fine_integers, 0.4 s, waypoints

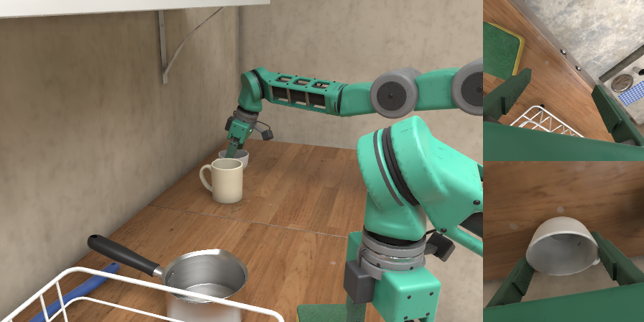R 495 -773 35, 28 -14 -95, 46 89 0, 86. L 475 31 87, 0 0 -100, 0 100 0, 104. Base. Camera 716 387 483, -20 -91 -35, -98 21 0
49450,-77313,3519,6713,27516,-1057,8560,47521,3111,8655,0,-31416,-2,10400,0,0,0

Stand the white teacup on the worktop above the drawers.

47301,-77553,6584,6894,27459,-1097,7989,47515,3119,8682,-9,-31420,-5,10400,-7,2,-2
